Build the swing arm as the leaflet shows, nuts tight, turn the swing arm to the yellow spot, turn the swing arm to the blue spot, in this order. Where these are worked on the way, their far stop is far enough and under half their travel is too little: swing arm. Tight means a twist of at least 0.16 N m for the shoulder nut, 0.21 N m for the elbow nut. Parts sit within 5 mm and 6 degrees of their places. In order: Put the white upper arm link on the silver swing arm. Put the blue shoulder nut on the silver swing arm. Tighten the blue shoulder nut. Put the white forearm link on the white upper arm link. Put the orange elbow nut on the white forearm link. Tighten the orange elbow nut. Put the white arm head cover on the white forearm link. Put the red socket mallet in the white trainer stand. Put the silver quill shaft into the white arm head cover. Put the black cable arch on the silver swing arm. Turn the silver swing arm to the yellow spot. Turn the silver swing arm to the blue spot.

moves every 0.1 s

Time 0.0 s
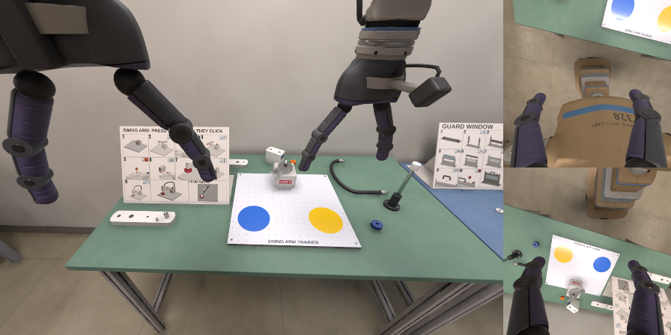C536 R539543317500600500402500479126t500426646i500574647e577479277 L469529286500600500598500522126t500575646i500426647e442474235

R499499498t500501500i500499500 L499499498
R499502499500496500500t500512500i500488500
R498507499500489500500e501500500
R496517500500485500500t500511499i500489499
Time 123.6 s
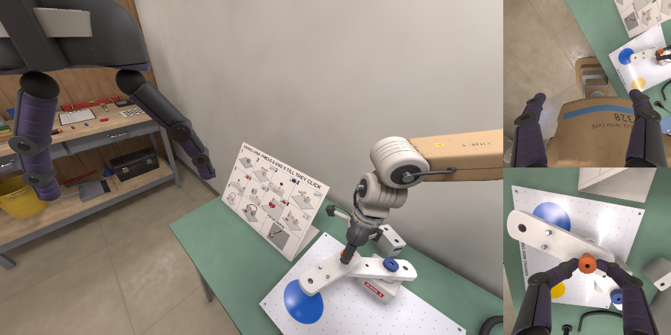C536 R564624321500600500566500575022t500481645i500520646e608531303 L469530288500600500598500522126t500575646i500426647e440473234

R500504499
R500504499
R500503498501500500500
R499501498
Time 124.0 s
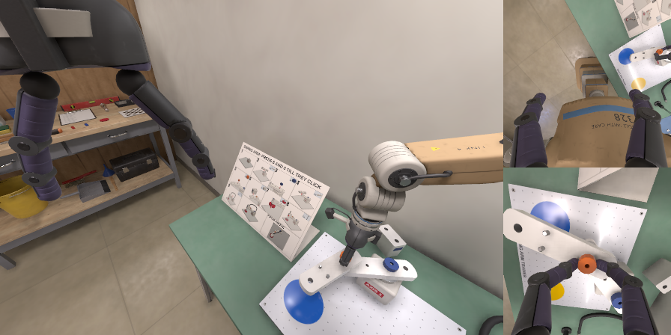C536 R565626321500600500566500575022t500481646i500519646e608532303 L469530288500600500598500522126t500575646i500426647e440473234

R499498499500500500500
hold
hold
hold
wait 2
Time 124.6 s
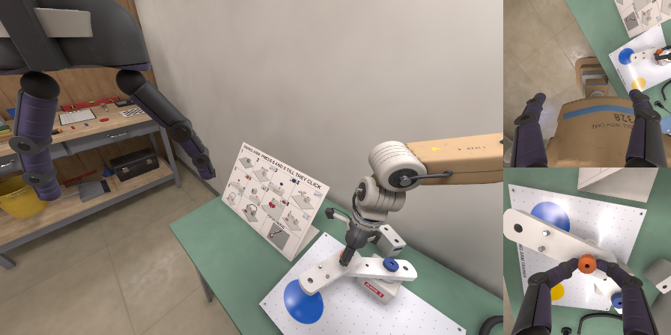C536 R564626321500600500566500575022t500481646i500519646e608532303 L469530288500600500598500522126t500575646i500426647e440473234

R500498499500522500500t500515494
R500498499500544500500
R500498499500552500500
R500498499500554500500
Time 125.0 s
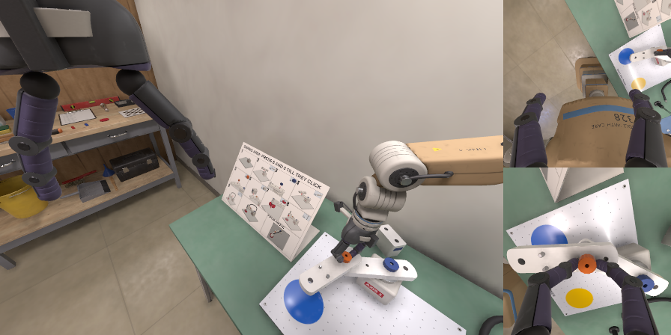C536 R565626321500600500597500524022t500480646i500519646e609534303 L469530288500600500598500522126t500575646i500426647e440473234

R500498499500555500500e500501500
R500498499500554500500
R500498499500553500500
R500498499500554500500
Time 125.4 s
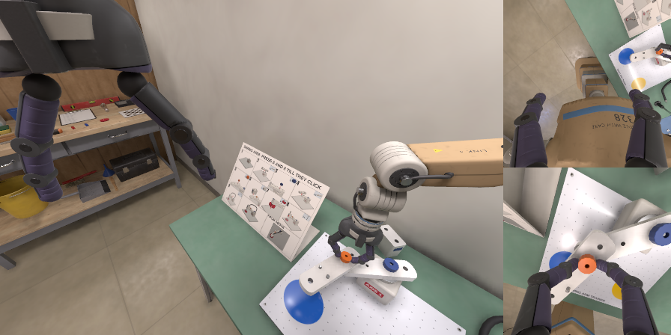C536 R565626321499600500584501446022t500481646i500519646e610535302 L469530288500600500598500521126t500575646i500426647e440473234

R500498498500554499500
R501498498500553499500e498500501
R501498498500553500500
R501498498500553500500
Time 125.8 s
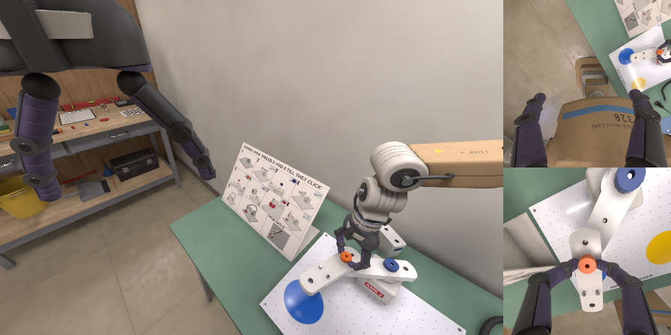C536 R565626321500600500520500402022t500481646i500519646e610536302 L469530288500600500598500522126t500575646i500426647e440473234

R501499498500553500500e497495501
R501499498500553500500
R501499498500554499500
R500499498499554499500
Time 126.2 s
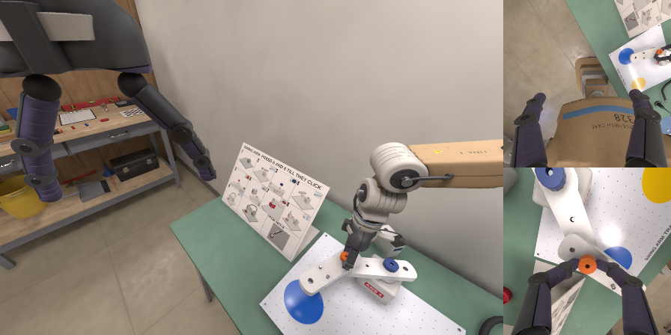C536 R566627321500600500453500412022t500481645i500520646e610535302 L469530288500600500598500521126t500575646i500426647e440473234

R500499498500553500500t500515494i500479491e499501501
R500499498500553500500 Le502502501
R500499498500553500500e498500501
R500498498500553500500e498495501
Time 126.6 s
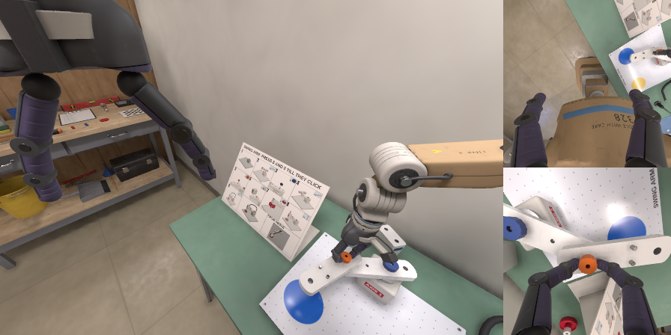C536 R565627321500600500402500482022t500481645i500520646e610536303 L469530288500600500598500522126t500575646i500426647e440473234

R500498498500554500500
R500499498500553500500
R499499498500554500500e499501501
R499498498500553500500
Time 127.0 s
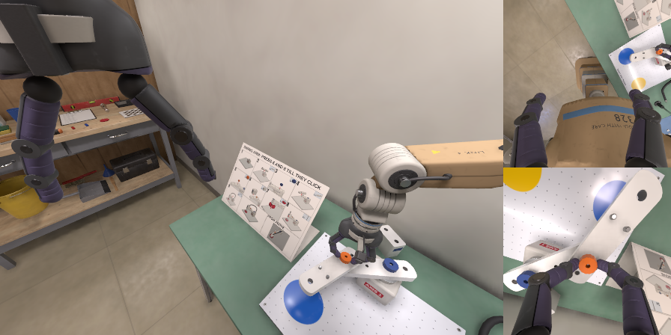C536 R565627320500600500418500558022t500482645i500520646e609536303 L469530288500600500598500521126t500575646i500426647e439473234

R499499499500554500500
R499499499500553500500
R499498499500554500500
R499498499500550500500e500500500
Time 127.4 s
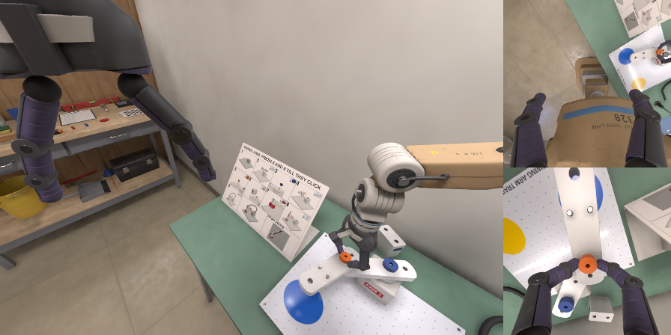C536 R565627321500600500484500599022t500481645i500520646e610537303 L469530288500600500598500522126t500575646i500426647e439473234

R499498499500532500500
hold
hold
R499498499500500500500
Rt500511496i500483494
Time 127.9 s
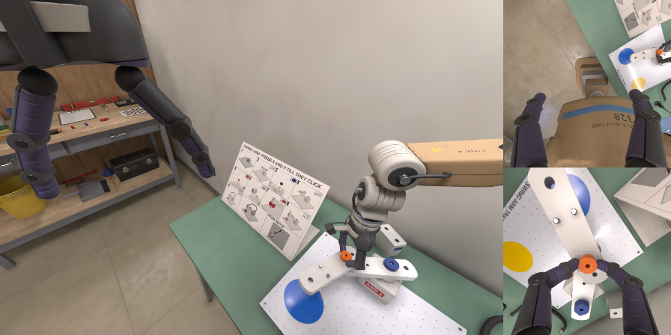C536 R564626321500600500502500600022t500481645i500520646e609536303 L469529288500600500598500522126t500575646i500426647e440473233

R499497499500499500500t500504499i500494499
R499497499500494500500t500499500i500501500
R499495499500476500500t500497500i500503500e498490501
R500494499500457500500t500496500i500505500
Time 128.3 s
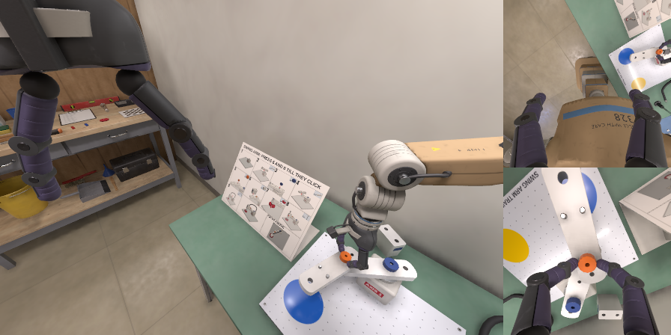C536 R564626321500600500487500599026t500479646i500522646e609535303 L469530288500600500598500522126t500575646i500426647e440473234

R500496498500447500500t500493500i500507500
R500498498500444500500t500493500i500505500e499496500
R500498498500445500500t500496500
R499498498500445500500
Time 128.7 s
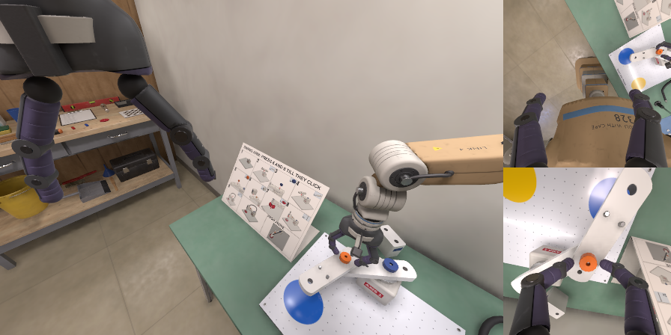C536 R565626320500600500414500550040t500471646i500528646e609533303 L469530288500600500598500521126t500575646i500426647e439473234

R499498499500445500500e498496500
R499498499500446500500
R500498499500444500500
R499498499500445500500
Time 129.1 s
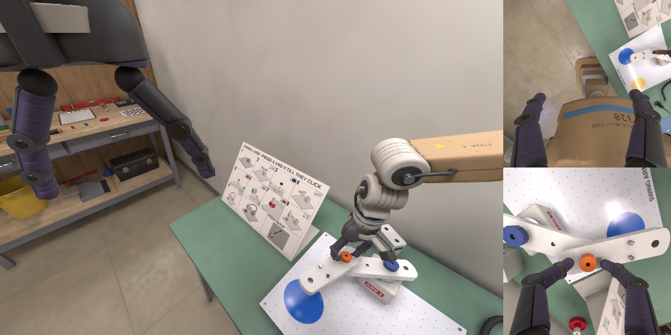C536 R565624320500600500404500472040t500472646i500528646e609531303 L469529288500600500598500522126t500575646i500426647e440473233

R499498499501445500500
R499498498501444500500
R499498498500445500500
R499498499500446500500
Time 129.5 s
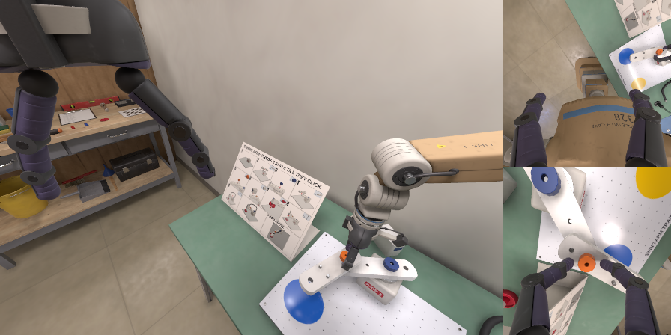C536 R565624321500600500456500410040t500472646i500528646e609531302 L469529288500600500598500522126t500575646i500426647e440473234

R499499500500445500500e497495501
R500499499500446500500
R500498498501445500500
R500498498501444500500
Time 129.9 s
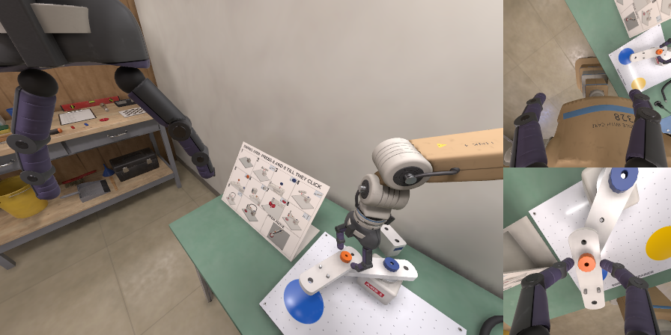C536 R565624321499600500535500406040t500472646i500528646e609529302 L469529288500600500598500522126t500575646i500426647e440473233

R499499499500445500500e497496502
R499499499500445500500
R499498499501445500500
R500498498501444500500
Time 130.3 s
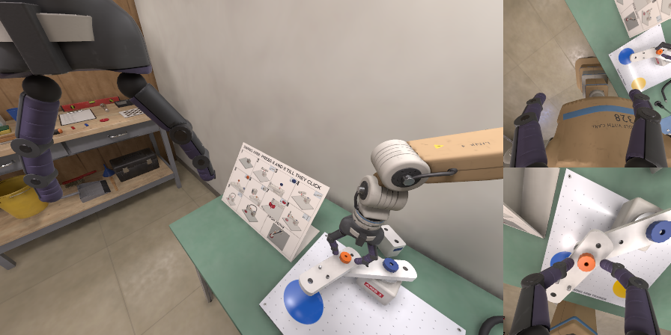C536 R565625321500600500588500453040t500472646i500528646e608529303 L469530288500600500598500521126t500575646i500426647e439473234

R499498498500445500500
R499498498500445500500
R498499499500445500500e500505501
R498500499500445500500
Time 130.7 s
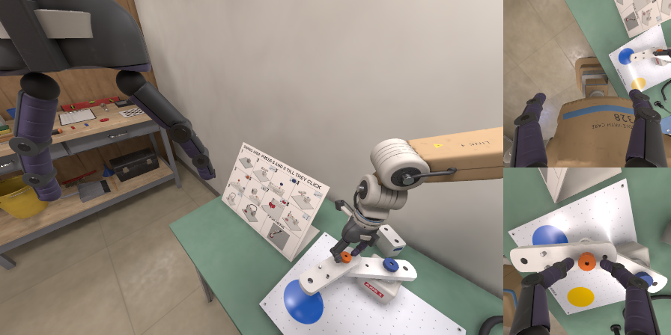C536 R565625321500600500595500532040t500472646i500528646e608529303 L469530288500600500598500522126t500575646i500426647e440473234

R499501498500445500500
R499501499501448500500
R499500499501467500500
R499499499500489500500
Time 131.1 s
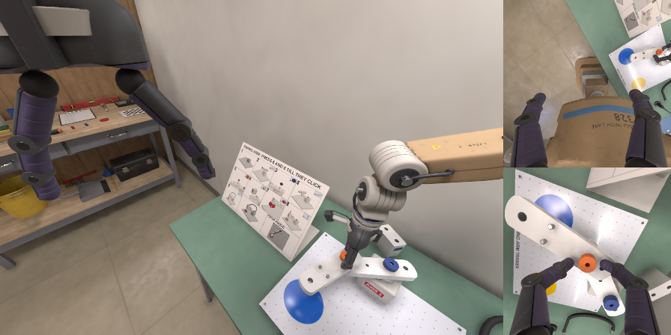C536 R564625321500600500552500585040t500472646i500528646e607529303 L469530288500600500598500522126t500575646i500426647e440473234

hold
R499499498500500500500
Rt500505500i500495500
R500498499500501500500
R501498499500502500500t500505500
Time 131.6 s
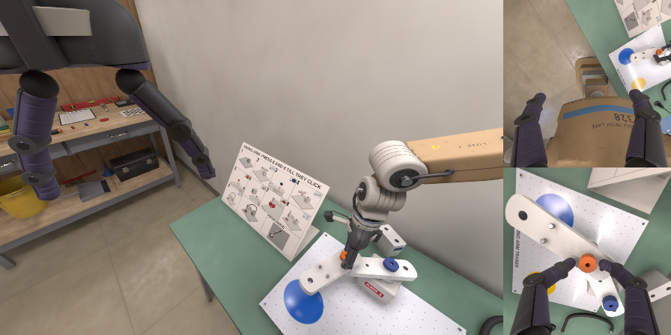C536 R564626321500600500552500585033t500475646i500525646e607529303 L469530288500600500598500522126t500575646i500426647e440473234

R500498499500503500500t500505500i500495500
R500498498500506500500t500505500i500496500
R499499498500524500500t500505500i500496500
R499499498500543500500t500501500i500499500
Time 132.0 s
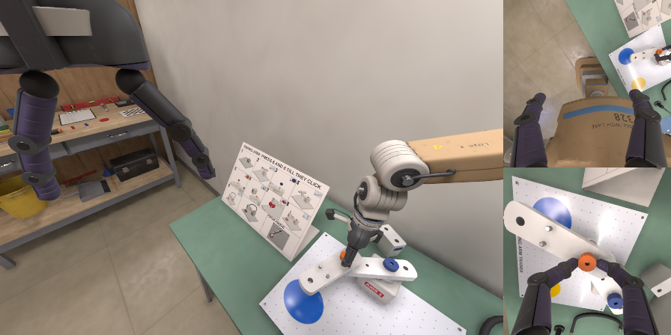C536 R565626321500600500566501575026t500479646i500522647e608530303 L469530288500600500598500522126t500575646i500426647e440473234

R499499499500553500500t500506498i500490497e500501500
R500499499500554499500t500512495i500482493
R500499499500556499500t500516494i500478491
R500499499500555500500t500516494i500480492
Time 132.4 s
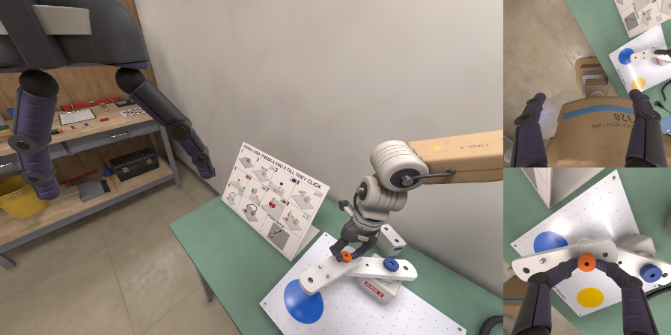C536 R565625321500600500599500516023t500480646i500519646e608531303 L469529288500600500598500522126t500575646i500426647e440473234

R500498500500556500500t500517494i500479492
R500498500500554499500e499501501
R501499500500555499500
R501499500500555499500
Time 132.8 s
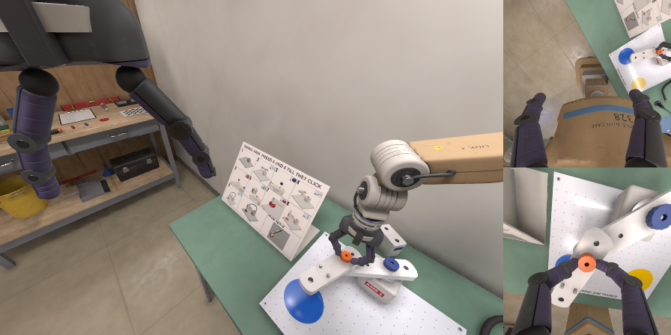C536 R565625321499600500573500431022t500480646i500519646e609532303 L469529288500600500598500522126t500575646i500426647e441473234

R501499500500555499500
R502499499500555499500e500501501
R502499499500555499500
R502499498500555499500
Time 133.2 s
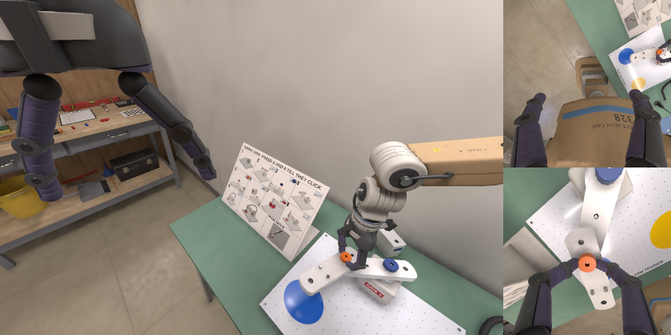C536 R565626321500600500499500400022t500481646i500519646e610534303 L469530288500600500598500521126t500575646i500426647e440473234

R502499498500555499500
R502499498500554500500e499501500
R501498498500554500500
R501498498500555499500
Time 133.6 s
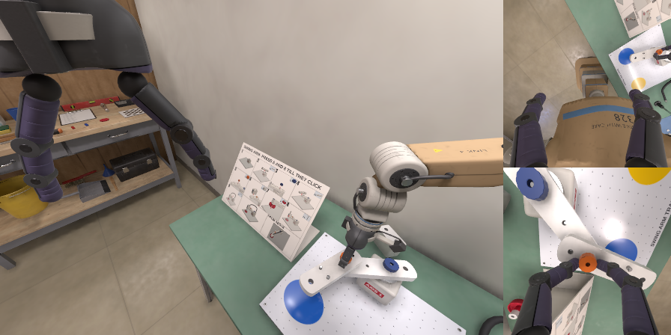C536 R565626321499600500427500432022t500481646i500520647e610535302 L469530288500600500598500522126t500575646i500426647e440473234

R501499498500556499500
R500499498500555500500e498500501
R500499499500554500500e497494501
R499498499500554500500
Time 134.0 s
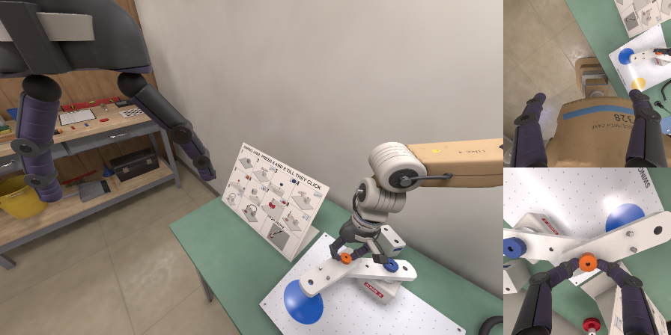C536 R565626321500600500400500508022t500481646i500520647e609534303 L469530288500600500598500522126t500575646i500426647e440473234

R499498499500555500500
R499499499500555500500e499502501
R499499499500555500500
R498498499500554500500
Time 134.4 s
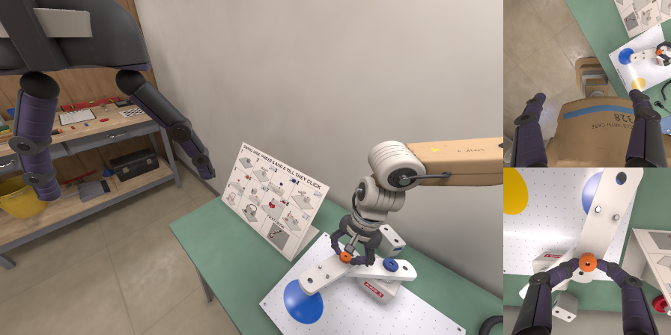C536 R565626321500600500430500572022t500481646i500520647e609535303 L469530288500600500598500522126t500575646i500426647e439473234

R498498499500554500500
R499499499500551500500e500502500
R499499499500533500500
hold
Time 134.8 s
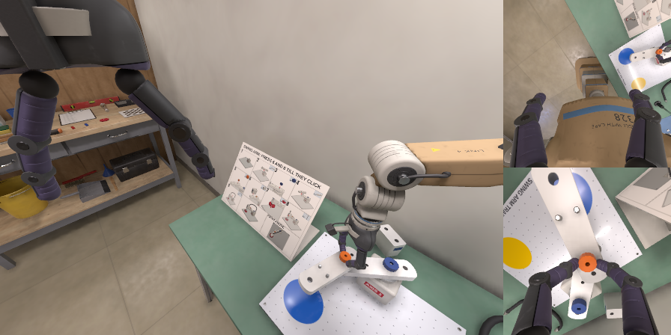C536 R565626321500600499500501600022t500481646i500520646e609536303 L469529288500600500598500522126t500575646i500426647e440473234

hold
hold
R499498499t500508497i500488496
R499497499501494500500t500501500i500499500
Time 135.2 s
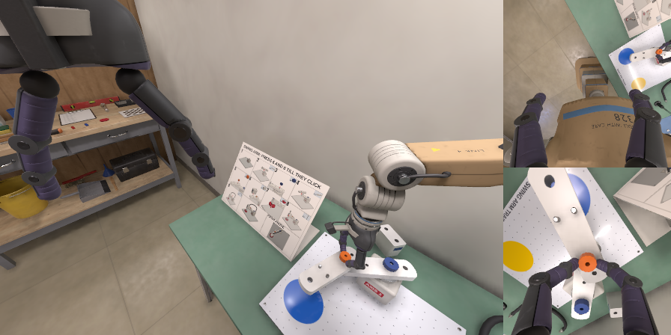C536 R565626321500600499502501600022t500481646i500520646e609536303 L469530288500600500598500522126t500575646i500426647e440473234

R499496499501475500500t500498500i500502500e498493500
R499495499500456500500t500496500i500504500e497488501
R498495499500448500500t500492499i500508499
R499497498500445500500i500508499
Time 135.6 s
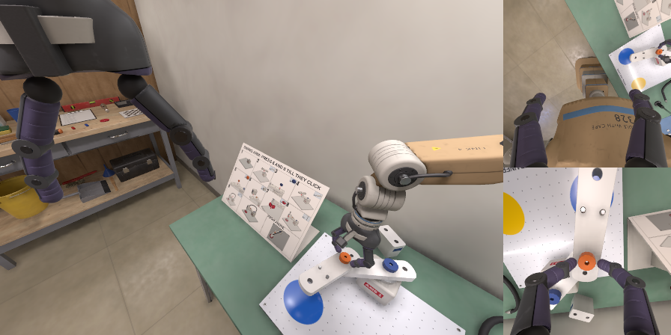C536 R565626321500600500441500581034t500474646i500525646e609533303 L469531288500600500598500521126t500575646i500426647e439473234

R500499498500444500500t500496500i500504500e498496500
R500498499500445500500
R500498498500446500500
R500498498500446500500
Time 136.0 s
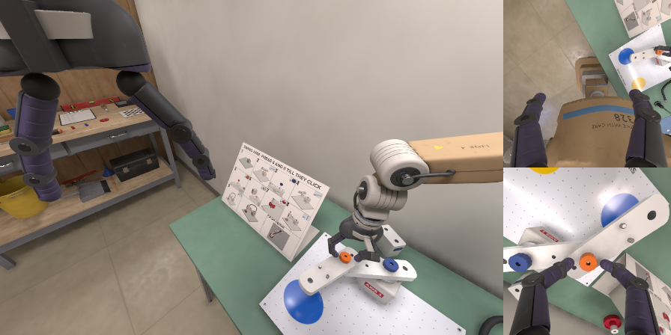C536 R565625320500600500401500511039t500472646i500528646e609532303 L469530288500600500598500522126t500575646i500426647e440473234

R500499499500445500500
R499499499500446500500
R499499498501446500500
R499498498501445500500
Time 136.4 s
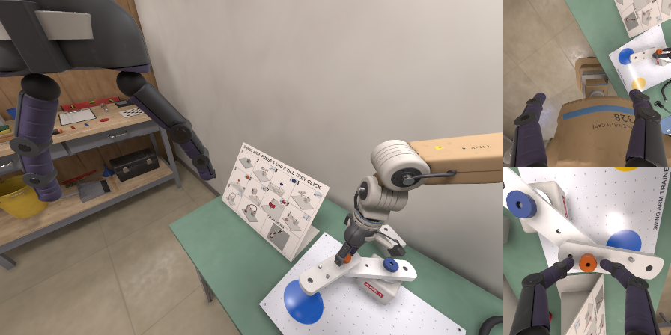C536 R565625321499600500424500435039t500472646i500528646e609532302 L469530288500600500598500522126t500575646i500426647e440473234

R500498498500444499500e498495501
R500498498500445499500
R498498499500444500500
R498498499500445500500
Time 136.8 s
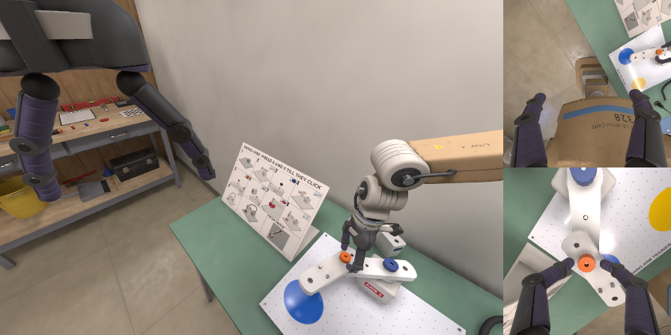C536 R565625321500600500495500400039t500472646i500528646e608530303 L469530288500600500598500522126t500575646i500426647e440473234

R499498499501445500500e498495500
R499498499501445500500
R499498499500446500500
R499498499500445500500
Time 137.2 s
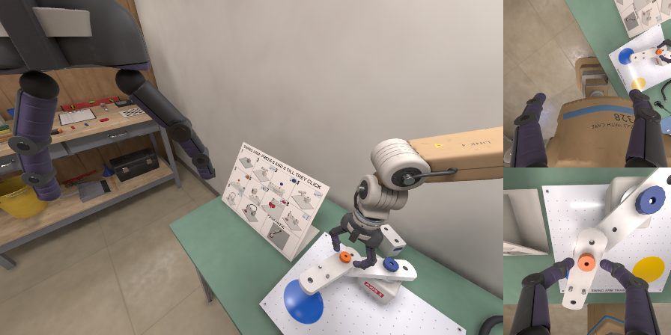C536 R565625321500600500570500429039t500472646i500528646e608528303 L469530288500600500598500522126t500575646i500426647e440473234

R499499499500446500500
R499499499500446500500
R500498499500445500500
R500498498500446500500e501504500
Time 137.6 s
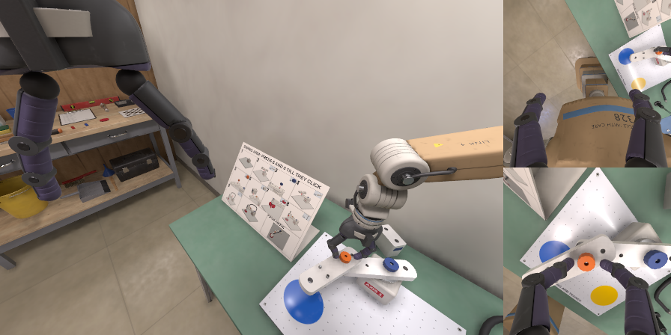C536 R565625321500600500600500503039t500472646i500528646e607528303 L469530288500600500598500522126t500575646i500426647e440473234

R499499498500445500500
R499500498500446500500
R499501499501446500500
R500502499500449500500
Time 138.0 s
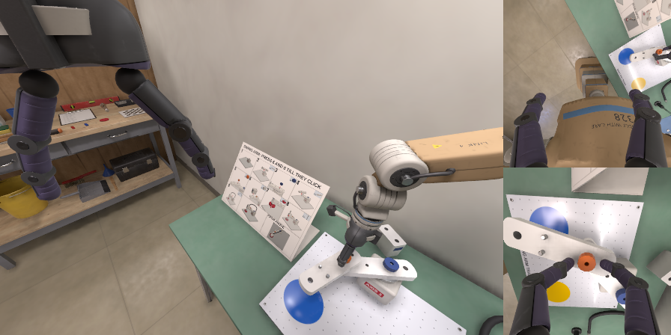C536 R565625321500600500573500568039t500472646i500528646e607529303 L469529288500600500598500522126t500575646i500426647e440473234

R500501499500468500500
hold
R499499498
hold
Rt500505500i500495500
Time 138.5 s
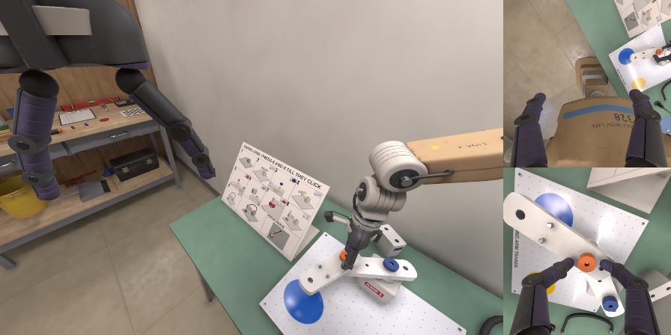C536 R565626321500600500552500586039t500472646i500528646e607529303 L469529288500600500598500522126t500575646i500426647e440473234

R499498499500501500500
R499498499500502500500t500506500
R499498499500502500500t500506500i500495500
R499498499500506500500t500505500i500495500
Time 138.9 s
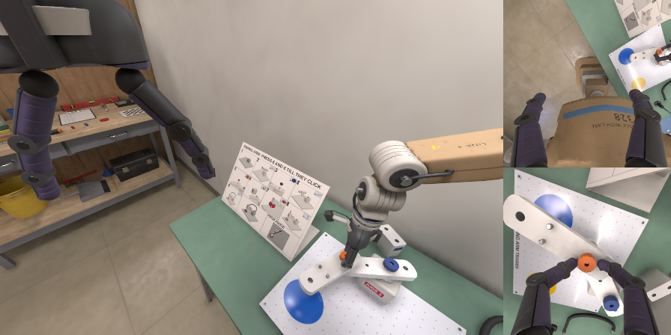C536 R565626321500600500553500585028t500478646i500523646e607529303 L469529288500600500598500522126t500575646i500426647e440473234

R499498499500524500500t500501500e499499501
R500499499500543500500t500502499i500499500
R500499499500553500500t500508497i500491497
R500499498500554500500t500515495i500483494
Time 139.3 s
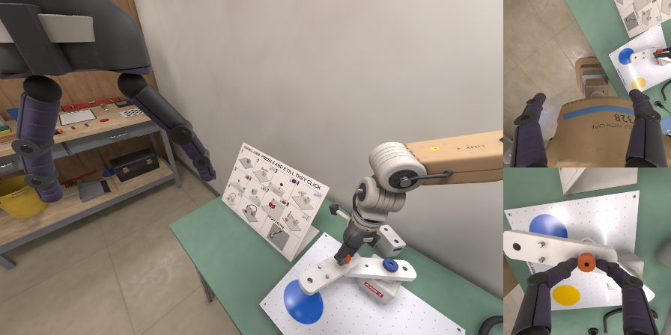C536 R565627321499600500589501545025t500478646i500520647e608531303 L469530288500600500598500521126t500575646i500426647e439473234

R500499499500556499500t500518493i500478491e500502500
R500499499500555499500
R500499499500554499500
R500499499500555500500
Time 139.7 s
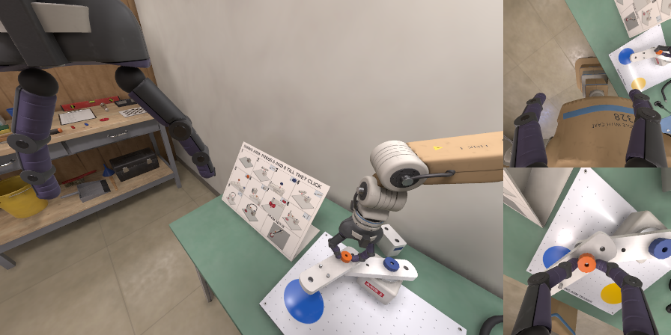C536 R565626321500600500594500465022t500480646i500519646e609531303 L469529288500600500598500522126t500575646i500426647e441473234

R500499499500555500500e500502500
R500498499500555499500
R500498499500554499500
R501498498500555499500
